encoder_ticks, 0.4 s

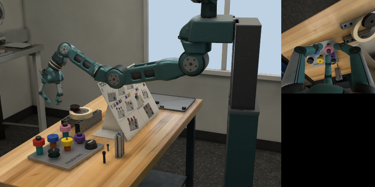R joints 8 68 52 21 -85 152, 713 -54 187, 0 1 -100, -91 -42 0, 35, tips 0 -26 152, 23 13 152, -22 13 152. Torso joints 576. Base. Camera -27 1559 780, 19 -93 -31, -98 -20 -1
2144,2827,2634,2288,1077,3772,35,0,-26,152,23,13,152,-22,13,152,576,0,0,2048

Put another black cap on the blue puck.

2158,2838,2620,2284,1081,3769,35,0,-26,152,22,13,152,-22,13,152,576,0,0,2048
